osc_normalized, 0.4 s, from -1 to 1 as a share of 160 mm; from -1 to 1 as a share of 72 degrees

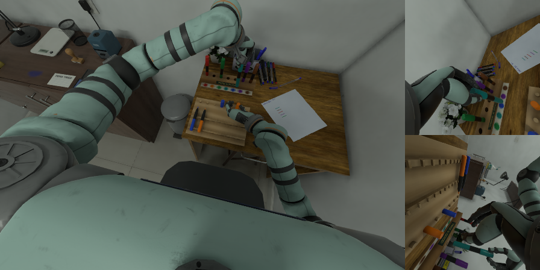R 443 -37 105, 88 5 -48, 0 99 10, 24, tips 12 21 104, 18 58 105, 4 57 105. L 562 -20 203, 7 -3 -100, -81 59 -7, 10, tips 13 -28 105, 20 -51 105, 5 -51 106. Base. Camera 125 15 577, 33 11 -94, 22 -97 -3

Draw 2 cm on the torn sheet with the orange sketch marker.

[-0.197, 0.434, -0.114, 0.024, 0.435, 0.043, 0.40, 0.000, 0.000, 0.000, 0.000, 0.000, 0.000, 0.000, 0.000, 0.000, 0.155, 0.305, -0.080, -0.086, -0.083, -0.005, 1.00, 0.000, 0.000, 0.000, 0.000, 0.000, 0.000, 0.000, 0.000, 0.000, 0.000, 0.000, 0.000]
